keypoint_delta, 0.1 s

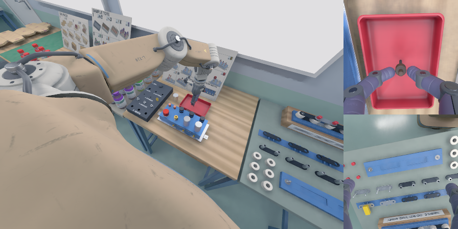R 612 300 -61, 0 100 0, -72 0 70, 126, tips 0 -74 146, 0 74 147. L 138 561 484, 0 100 0, 52 0 86, 16, tips 0 17 146, 0 -16 146. Base. Head 44 55. Camera 575, 0 82 57, 100 0 0

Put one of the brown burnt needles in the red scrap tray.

R500500500500499499500500499 L500496501510500515492500484t500509500i500491500
